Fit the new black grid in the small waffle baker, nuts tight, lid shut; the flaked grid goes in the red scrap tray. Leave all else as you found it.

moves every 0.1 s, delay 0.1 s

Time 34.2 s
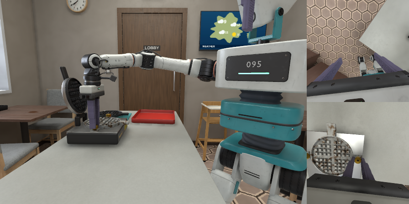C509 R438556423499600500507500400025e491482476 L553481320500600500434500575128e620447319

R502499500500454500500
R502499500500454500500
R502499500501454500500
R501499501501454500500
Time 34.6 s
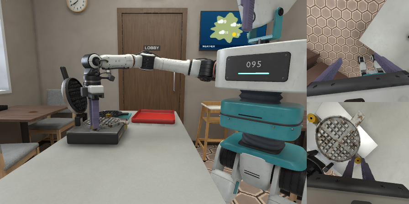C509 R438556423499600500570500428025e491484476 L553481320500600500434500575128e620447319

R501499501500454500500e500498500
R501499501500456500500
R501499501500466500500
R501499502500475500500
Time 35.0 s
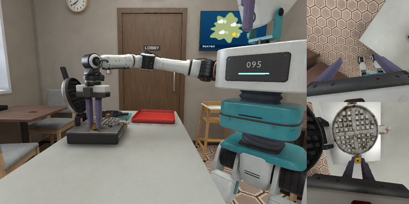C509 R438556423500600499599500487025e491484476 L553481320500600500434500575128e620448320

R501499502500469500500
R501499502500460500500
R501499501500456500500
R501499501500454500500
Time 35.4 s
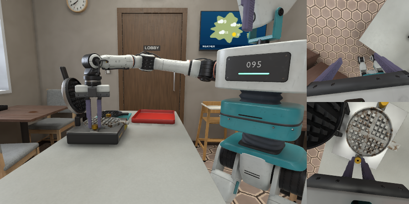C509 R438556423500600499593500538025e491485477 L553481320500600500434500575128e620448320

R500499501500454500500
R500499501500454500500e500497499
R500499501500454501500
R500499500500455501500
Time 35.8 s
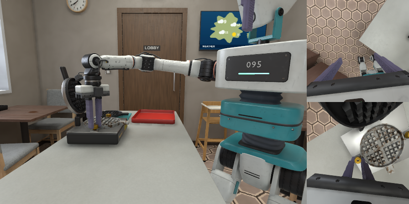C509 R438556423500600499546500589025e491485477 L554481320500600500434500575128e620447320

R500499500500455500500
R500500500500454500500
R500500500500454500500
R500500500500457500500
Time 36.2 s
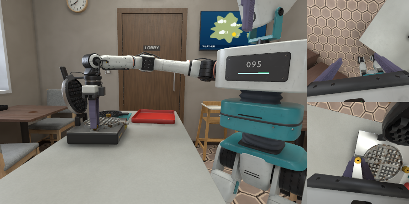C509 R438556423500600500479501598025e491486477 L554481320500600500434500575128e620447320

R500500500500473500500
hold
R500500500500499500500
hold
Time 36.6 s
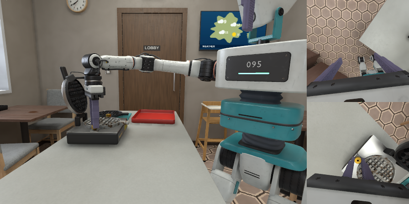C509 R438556423501600500449501586025e490486477 L553481320500600500434500575128e620447319

hold
R500498499
R500497499
hold
hold
R500498499
R500499499500500500515
R500500499500500500513
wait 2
R500500500
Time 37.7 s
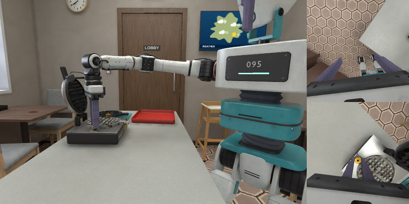C509 R438556423500600500449501586038e490486477 L554481320500600500434500575128e620447320

hold
R500500501500504500500
R500500500500522500500
R500500500500541500500
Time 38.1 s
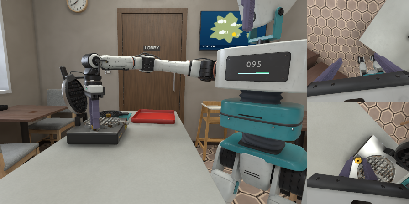C509 R438556423500600500455501589038e490486477 L554481320500600500434500575128e620447319

R500500500500550500500e500496499
R499500501500552500500
R499500500500552500500
R500501500500552500500
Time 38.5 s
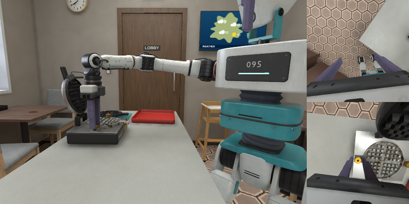C509 R438555423500600499528500596038e491485476 L554481320500600500434500575128e620447320

R501500500500551500500
R501500501500551500500
R500500501500552500500e501497501
R500500501500552500500
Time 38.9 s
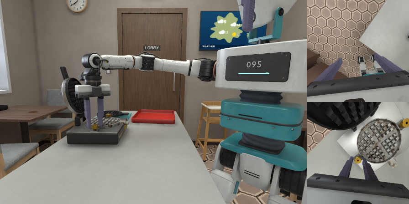C509 R438556423500600500587500549038e491485477 L554481320500600500434500575128e620447320

R500499500500552500500
R500500500500552500500
R500500500500552500500e500496498
R500501500500552500500
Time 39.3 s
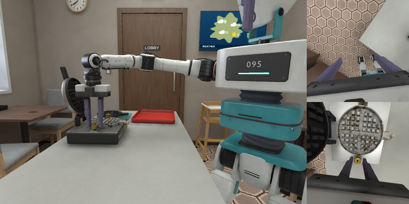C509 R438556423500600500596500472038e491484476 L554481320500600500434500575128e620447319

R500500499500551501500
R499500499500551501500
R499500500500552500500
R500500500500552500500
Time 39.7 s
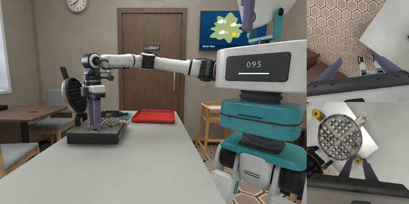C509 R438556423499600501548501412038e491483476 L554481320500600500434500575128e620447320

R501500500500552500500e501495500
R500499500500552500500
R500499500500551500500
R501500500500551500500
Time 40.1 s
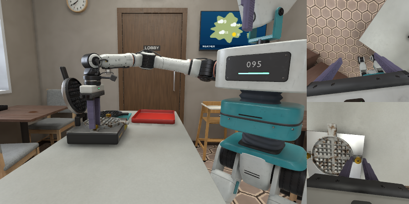C509 R438555423500600501471501404038e491482475 L554481320500600500434500575128e620447319

R501500500500552500500
R500500500500552500500
R499500500500552500500e501494498
R500500500500552500500
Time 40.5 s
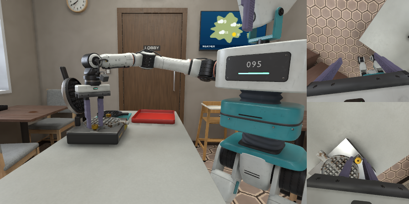C509 R438556423500600500412501452038e491480475 L554481320500600500434500575128e620447319

R500500500500552500500
R501501500500548500500
R500500500500530500500
R500500500
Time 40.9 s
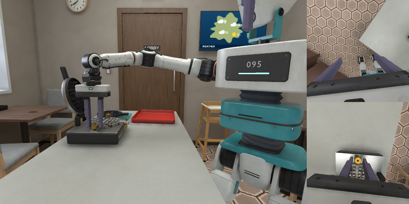C509 R438556423500600500403500523038e491479475 L554481320500600500434500575128e620447319

hold
hold
R500500500500500500462
hold
hold
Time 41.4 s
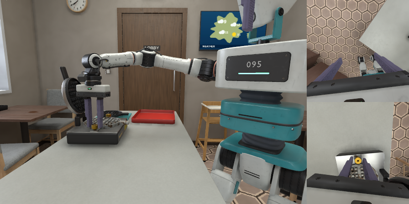C509 R438556423500600500404500526038e491480475 L554481320500600500434500575128e620447320

hold
hold
hold
R501500500500491499500
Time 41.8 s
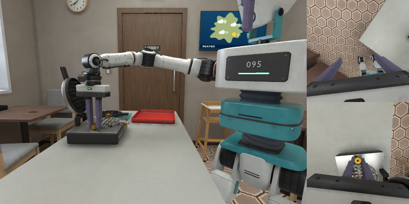C509 R438556423500600500404500526026e491479475 L554481320500600500434500575128e620447320

R500500500500475499500
R500500500500464500500
R500500500500460500500
R500500500500460500500
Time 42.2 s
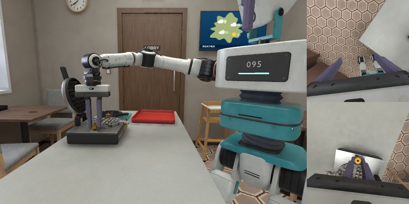C509 R438556423500600500402500479026e491481476 L554481320500600500434500575128e620447320

R500500500500460500500
R501500499500460500500
R501500499500460500500
R501500499500465500500
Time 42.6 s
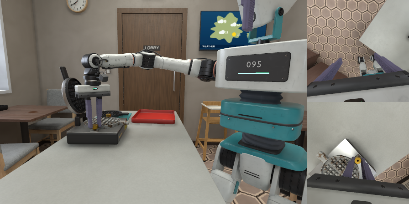C509 R438556423500600500432500427026e491482476 L553481320500600500434500575128e620447320

R501500500500474500500e500497499
R501499500500473500500
R500499499500463500500
R500499499500456500500
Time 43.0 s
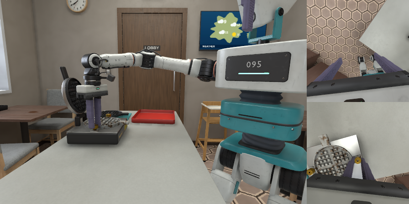C509 R438556423500600500473500404026e491482476 L553481320500600500434500575128e620447320

R500499499500454500500
R501499500500453500500
R501499500500453500500
R501499500500453500500
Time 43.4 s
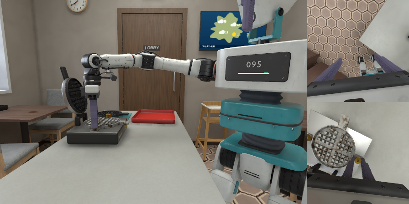C509 R438556423500600500542500409026e491483476 L553481320500600500434500575128e620447320

R501500500500453500500
R500500500500453500500e501499501
R500500500500453500500
R500500500500453500500
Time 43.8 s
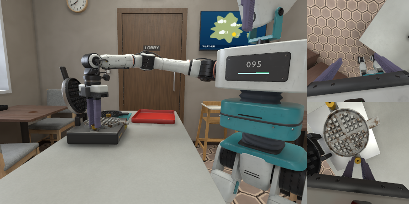C509 R438556423500600500591500459026e491483476 L554481320500600500434500575128e620447320

R500500500500452500500
R500500500500452500500
R500500501500453500500
R500500501500460500500
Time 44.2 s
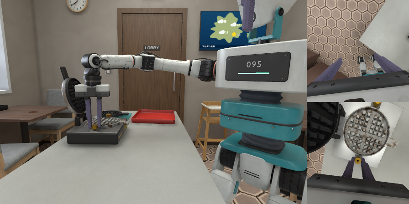C509 R438556423500600500595500530026e491485476 L554481320500600500434500575128e620447320

R500499500500471500500
R500499500500474500500
R500500500500468500500e501499501
R500500501500463500500
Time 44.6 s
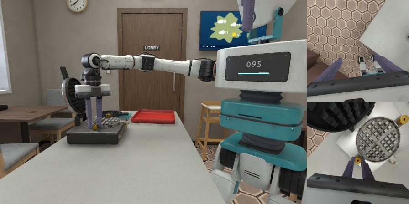C509 R438555423500600500571500570026e491485476 L554481320500600500434500575128e620447320

R500500501500461500500
R500500500500460500500
R500499500500460500500
R500499500500460500500
